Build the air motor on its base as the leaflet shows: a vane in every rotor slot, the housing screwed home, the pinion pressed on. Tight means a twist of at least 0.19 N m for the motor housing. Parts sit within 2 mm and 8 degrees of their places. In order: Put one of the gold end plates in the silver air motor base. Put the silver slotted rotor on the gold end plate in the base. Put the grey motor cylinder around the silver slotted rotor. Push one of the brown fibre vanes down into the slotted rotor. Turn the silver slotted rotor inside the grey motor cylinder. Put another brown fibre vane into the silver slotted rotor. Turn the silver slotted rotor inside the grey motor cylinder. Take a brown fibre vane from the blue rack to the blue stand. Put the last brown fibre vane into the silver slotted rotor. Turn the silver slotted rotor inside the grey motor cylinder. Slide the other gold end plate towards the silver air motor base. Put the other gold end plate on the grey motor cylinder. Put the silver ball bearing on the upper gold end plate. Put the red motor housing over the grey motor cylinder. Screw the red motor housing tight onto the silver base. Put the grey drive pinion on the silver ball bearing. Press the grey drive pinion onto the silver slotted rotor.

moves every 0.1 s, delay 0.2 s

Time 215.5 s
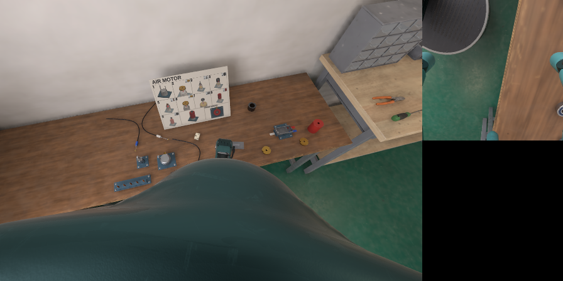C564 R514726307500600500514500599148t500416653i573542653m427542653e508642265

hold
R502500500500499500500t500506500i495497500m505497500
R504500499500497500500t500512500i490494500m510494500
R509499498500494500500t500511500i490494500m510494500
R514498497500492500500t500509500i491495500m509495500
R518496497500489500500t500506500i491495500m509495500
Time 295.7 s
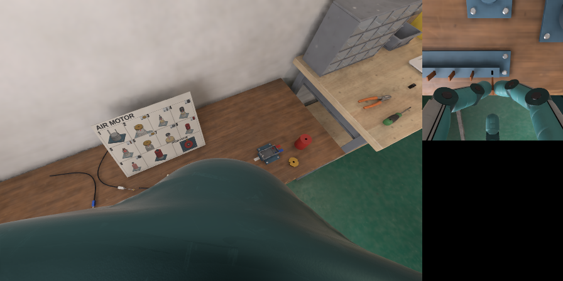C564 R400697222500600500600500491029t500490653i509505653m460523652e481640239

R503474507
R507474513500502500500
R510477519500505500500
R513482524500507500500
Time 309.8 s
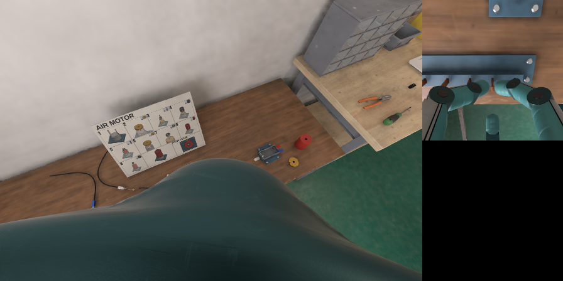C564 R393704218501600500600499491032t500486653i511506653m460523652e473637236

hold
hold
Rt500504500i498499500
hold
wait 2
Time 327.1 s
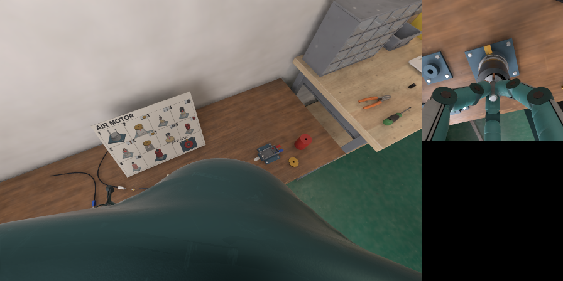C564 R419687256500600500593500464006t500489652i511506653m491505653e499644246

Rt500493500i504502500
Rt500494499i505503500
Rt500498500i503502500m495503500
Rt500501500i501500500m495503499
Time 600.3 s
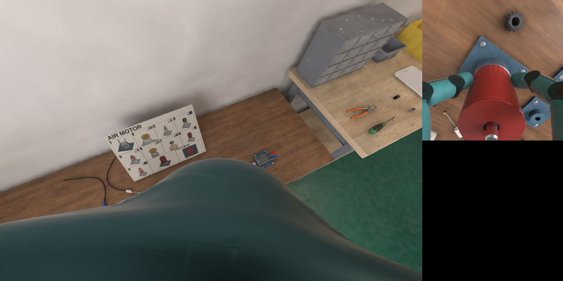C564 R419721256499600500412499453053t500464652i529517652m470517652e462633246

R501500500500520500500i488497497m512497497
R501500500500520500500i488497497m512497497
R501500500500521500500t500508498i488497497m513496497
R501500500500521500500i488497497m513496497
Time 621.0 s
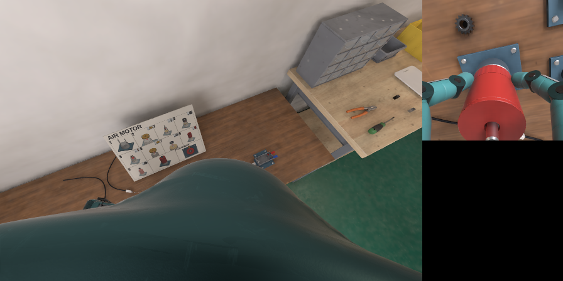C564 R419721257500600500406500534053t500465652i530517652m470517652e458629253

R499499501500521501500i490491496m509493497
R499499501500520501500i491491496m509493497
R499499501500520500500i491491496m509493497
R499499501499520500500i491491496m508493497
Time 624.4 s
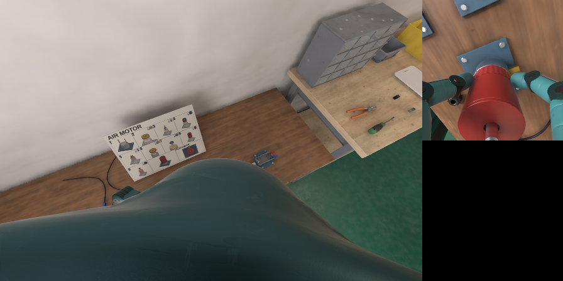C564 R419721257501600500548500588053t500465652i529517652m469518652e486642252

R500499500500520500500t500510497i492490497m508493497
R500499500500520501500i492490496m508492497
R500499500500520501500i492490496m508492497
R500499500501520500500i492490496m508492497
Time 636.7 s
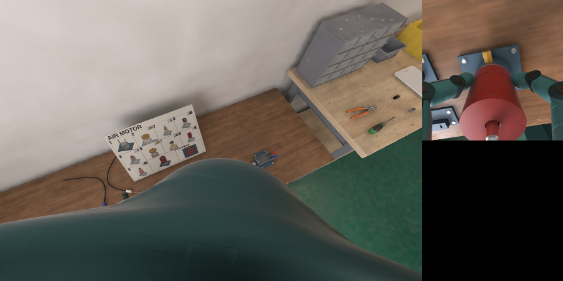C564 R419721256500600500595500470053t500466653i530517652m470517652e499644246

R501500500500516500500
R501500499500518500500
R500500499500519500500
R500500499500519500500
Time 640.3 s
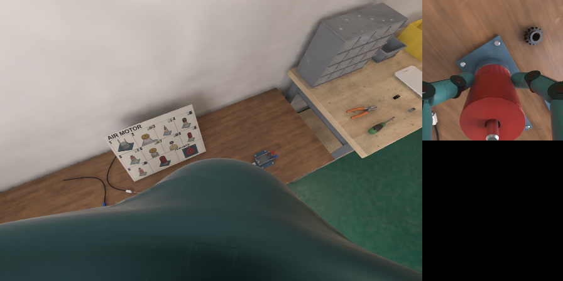C564 R419721257499600500438500422052t500465653i530517652m470517652e469636244

R499501499499520500500i490492497m509494497
R499501500499520500500i491492497m509494497
R499501500499520500500i491492497m509494497
R499501500500521500500i490492497
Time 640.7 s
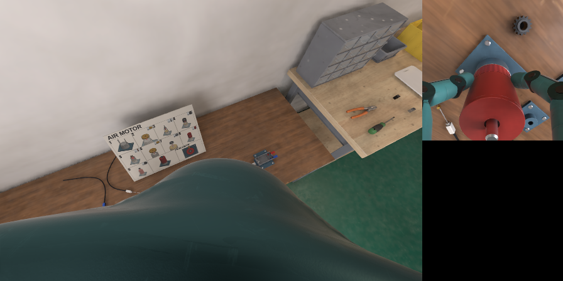C564 R419721257500600500419500441052t500465653i530517652m470517652e464634245

R499501500500521500500i491492497m509494498
R499501500500520500500i490492497m509494498
R499501500499520500500i490492497m509494498
R499501500499521500500i490491497m510493497
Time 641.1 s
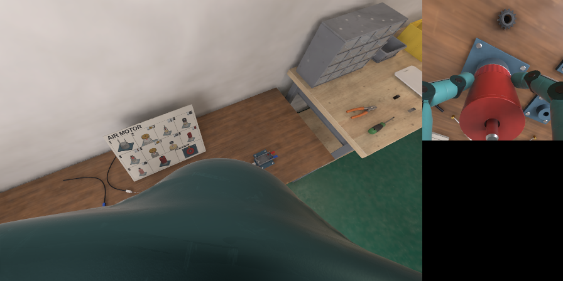C564 R419721257500600501405500469052t500466653i530517652m470517652e459631248

R499501500499521501500i490492497m510493497
R499502500500520501500i491492497m510493497
R499502500500517500500i491492497m509493497
R499501500500514500500i491491497m509493497
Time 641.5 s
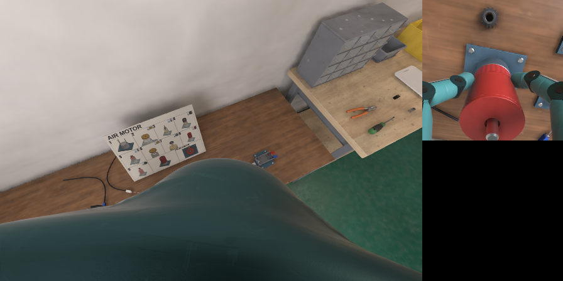C564 R419721257500600500400500492052t500466653i530517652m470517652e458630250

R499501500500511501500i491491497m510493497
R499501500499507501500i491491497m510493497
Ri491491497m509493497
Ri491491497m509493497
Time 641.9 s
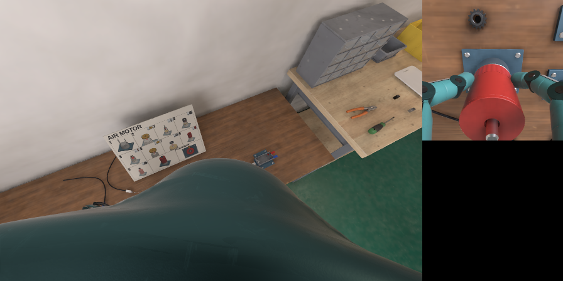C564 R419721257500600501400500509052t500466653i530517652m470517652e458630251

Ri491491497m509493497
Ri491491497m509493497
R499501500500502500500i491491497m509493497
R499501500500503500500i491491497m509493497
R499502500500505501500i491491497m509493497
R499502500500507501500i491491497m509493497
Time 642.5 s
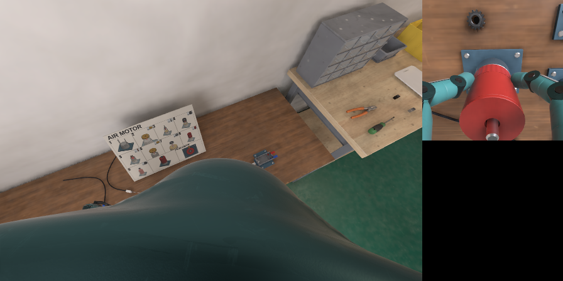C564 R419721257500600500401500511052t500466653i529517652m470517652e457630251

R499502500500509501500i491491497m509493497
R499502501500508500500i491491497m509493497
R499502501500506500500i491491497m509493497
Ri491491497m509493497
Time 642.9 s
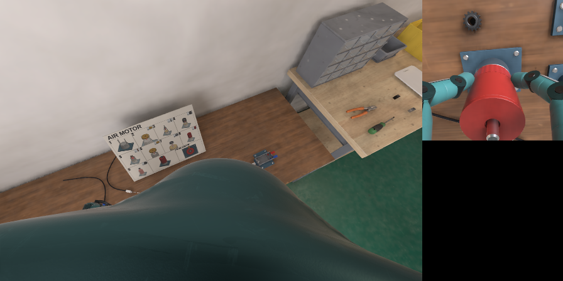C564 R419721257500600500402500519052t500466653i529517652m470517652e457630252

Ri491491497m509493497
Ri491491497m509493497
Ri491491497m509493497
Rt500513496i488489495m512491495
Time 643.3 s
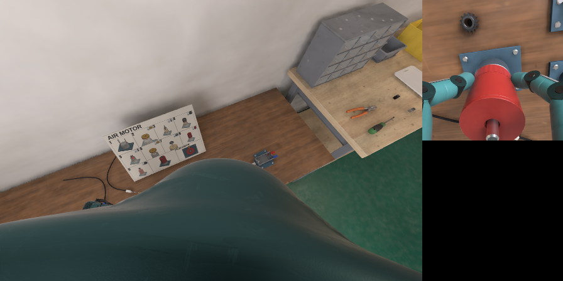C564 R419721257500600500403500523052t500466653i530517652m470517652e457629252

Rt500519493i481485491m520487491
Rt500521492i478483489m523485490
Rt500521492i478483489m523485490
Ri478483490m523485490
Ri478483490m523485490
Ri478483490m523485490
Ri478483490m523485490
R499501501500502501500i478483490m523485490
R499501500500504501500i478483490m523485490
R499501501500507501500i478483490m522485490
R498501501500510500500i478483490m523485490
R498501501500511500500i478483490m522485490
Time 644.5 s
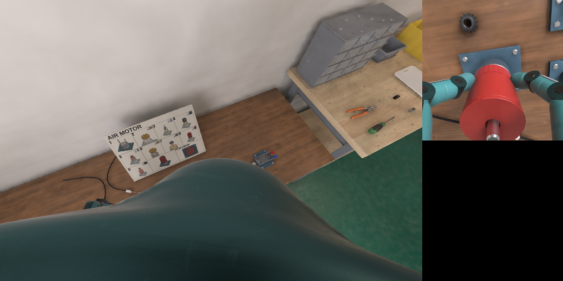C564 R419721257500600500403500524051t500467652i529517652m471517652e458630253

R498501500500510501500i478483489m522485490
R498501501500508501500i478483489m522485490
R498502501500507501500i478483489m522485490
Ri478483490m522485490
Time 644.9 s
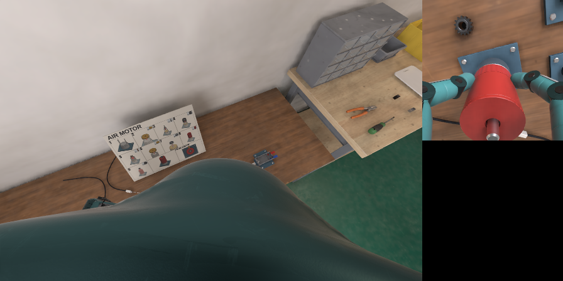C564 R419721257500600500406500535051t500467652i529517652m471517652e458630253

Ri478483490m522485490
Ri478483490m522485490
Ri478483490m522485490
Rt500516495i483487493m517488493
Rt500505498i494495498m506496498
Rt500499500i501500500m499500500
Rt500499500
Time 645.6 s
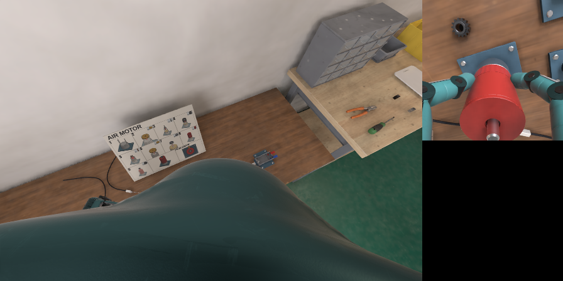C564 R419721257500600500408500538051t500466652i529517652m471517652e458630254

Rt500499500i501501500m499501500
Rt500499500i502501500m498501500
Rt500495500i505503500m495503500
R499500500t500494500i506503500m495503500
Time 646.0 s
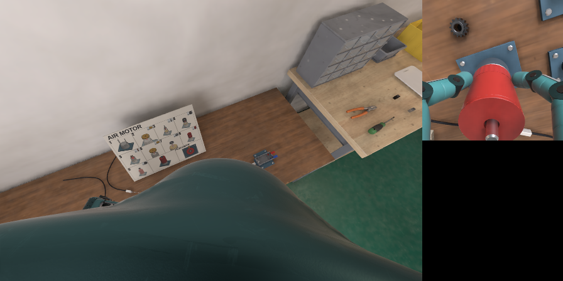C564 R419721257500600500408500540056t500463652i531518652m469518652e459630254

Rt500495500
Rt500498500i502501500
hold
R500500500500498500500m500500501
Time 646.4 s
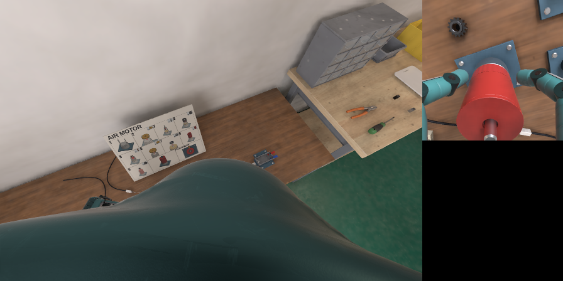C564 R418721257500600500408499540068t500457652i537521652m464521652e459630254

R501499500500495500500
R500499500500492500500
R501499500500489500500
R501499500500485500500
R501499500500482500500
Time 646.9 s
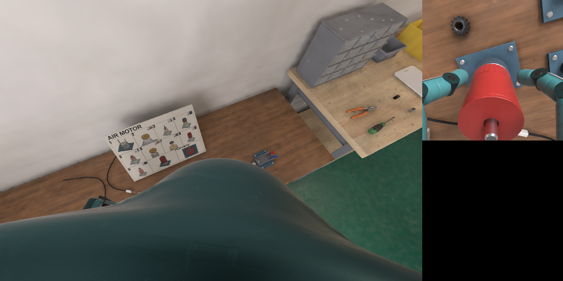C564 R419721257500600500406499534068t500457652i537521652m464521653e459630253

R501499500500481500500
R500498500500482500500
R500498500500482500500
R500498499501481500500
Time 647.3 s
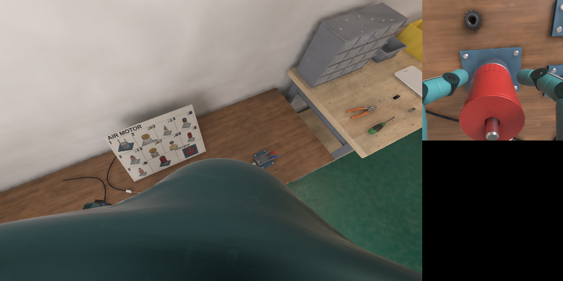C564 R419720257499600500401499511068t500457652i537521652m464521653e459630252

R501497499501481500500
R501495500500482500500
R501494500500482500500
R501494500500482500500
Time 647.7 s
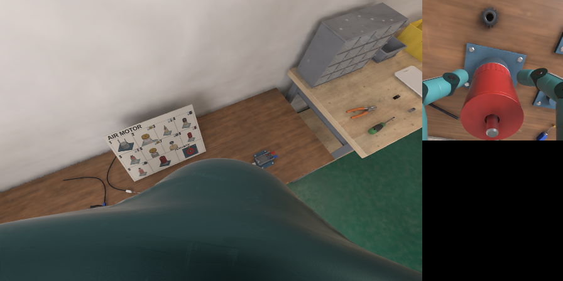C564 R419720257499600500401499485068t500457652i537521652m464521653e460631249

R501494500500481500500
R500494500500481500500
R500495500501481500500
R500494500501482500500
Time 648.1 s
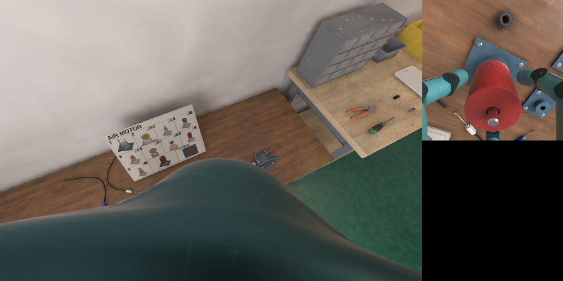C564 R419717257499600499408499460068t500457652i537521652m464521653e464634247

R500494500500482500500
R499494500500482500500
R500494500500481500500
R500492499500481500500
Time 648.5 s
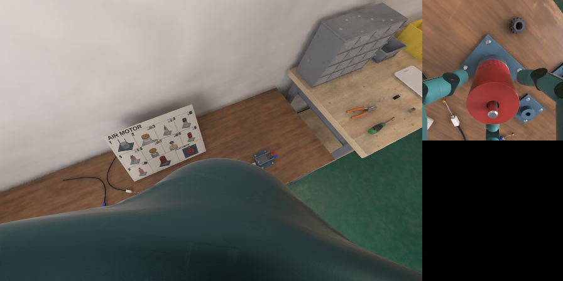C564 R419714257500600500422500437068t500457652i537521652m464521653e468636246

R500488499500482500500
R501485499500482500500
R501484500500481500500
R501485499501481500500
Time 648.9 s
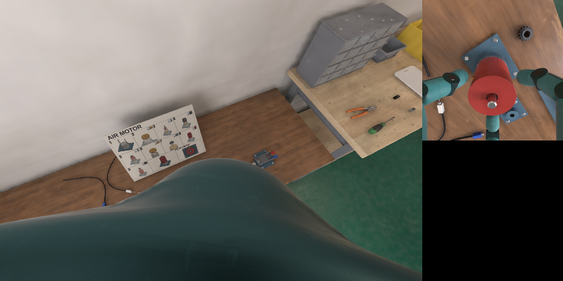C564 R419711256500600499442499419068t500457652i537521652m464521653e473638244

R506488492501484500500
R513492484500487501500
R519497477500490500500
R521500474500493500500
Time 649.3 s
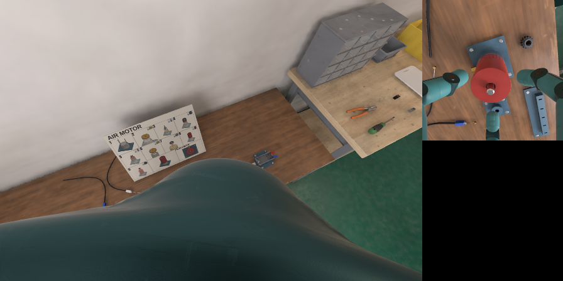C564 R420705255500600500464500407068t500457652i537521652m464521653e479640243

R521506474500495500500
R519513477499496500500
R515522482
R510528488
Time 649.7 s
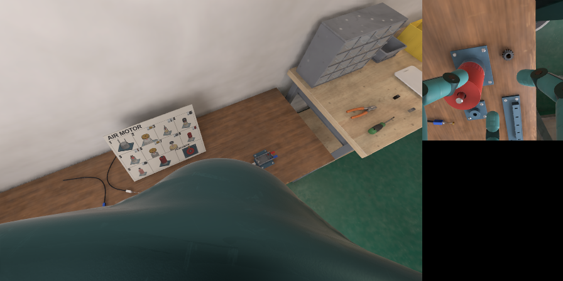C564 R428705245500600500475500403068t500457652i537521652m464521653e488642242

R504532493
R501533497
R500529499
R500522500
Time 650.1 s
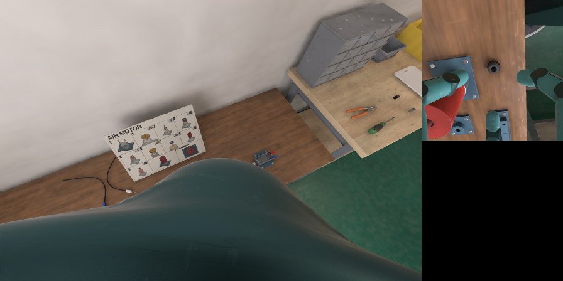C564 R432715240500600500477500403068t500457652i537521652m464521653e490643241

R500514500
R500509500
R500504500
hold
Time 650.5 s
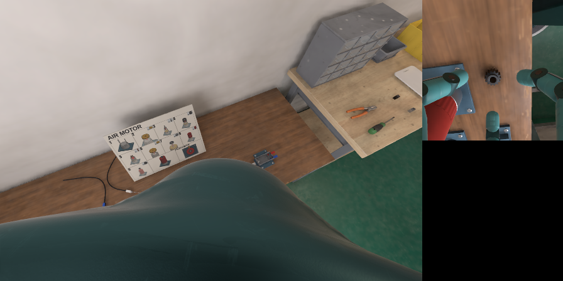C564 R432725239500600499477500403068t500457652i537521652m464521653e487642240

hold
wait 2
R501502500t500503500i498499500m503498500
R501505500t500508500i493496500m508496500
R501508500t500512500i490494500m511494500
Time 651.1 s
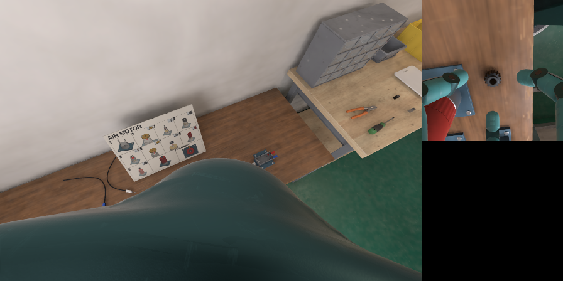C564 R432726239500600499477499403068t500457652i537521652m464521653e486642240

R501509500t500512500i490494500m510494500
R501510500t500505500i496498500m505497500
R501510500t500504500i496498500m503498500
R500509500t500503499i496498499m505497498
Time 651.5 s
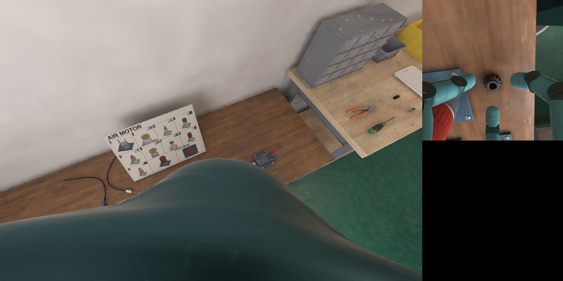C564 R433729239500600499477499403046t500469652i528516652m473515653e485642240

R501507500t500509497i489494496m512493495
R500505500t500501500i499500500m501499500
R500503500t500498501m496502501
hold
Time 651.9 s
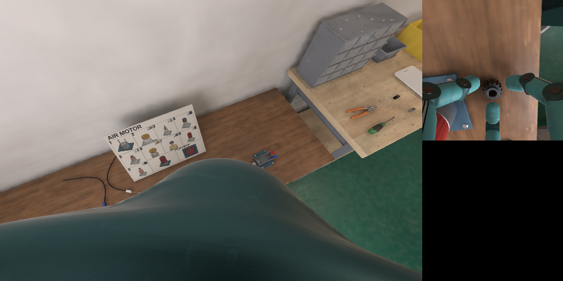C564 R433733239500600499477499403033t500475651i522513651m480511651e483641239

Ri502501501
Rm499501501
hold
Rt500502500i498499500m501499500
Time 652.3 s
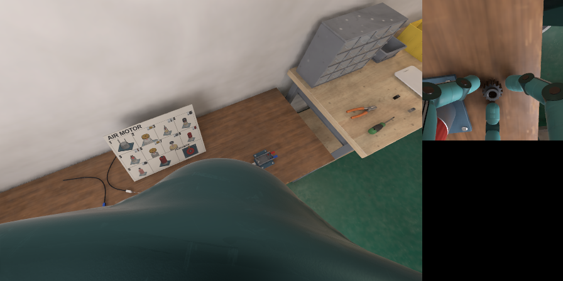C564 R433734239500600499477499403038t500473652i524514652m477514652e483641239

Rt500504500i496498500m505497500
R500501500t500504500
Rt500504500i496498500m504498500
Rt500504500i496498500m505497500
Rt500504500i496498500
Rt500504500i496498500m505497500
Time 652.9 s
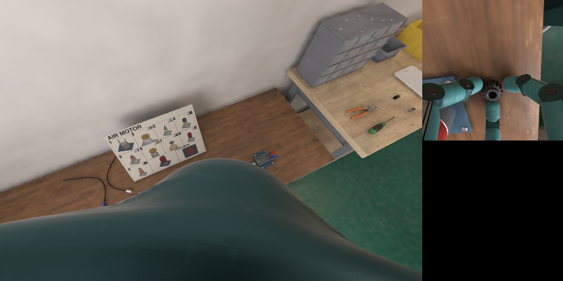C564 R433734239500600499477499403029t500477652i520512652m481511653e482641239

Rt500499500i499499500m505497500
Rt500503499i495497498m505497498
Rt500508496i490494494m510494494
R501499500t500512495i486492493m513492492
R500497500i487492493
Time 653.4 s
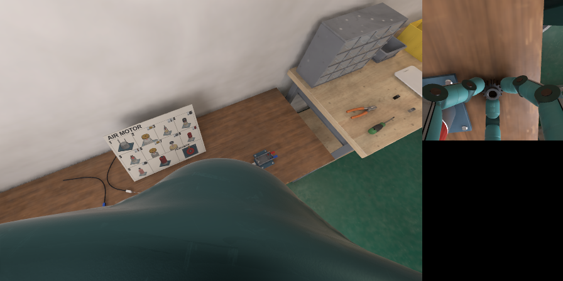C564 R433734239500600499477499403023t500479653i518510653m485509653e482641239

R500495500
R500493500
R501492500
R500492500
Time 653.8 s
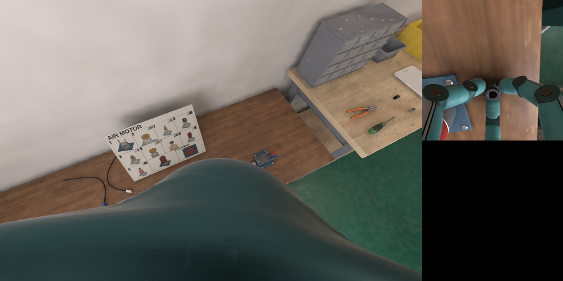C564 R433733239500600499477499403020t500481652i516510652m485508652e483641239

R500493500
R499494501
hold
R500499500
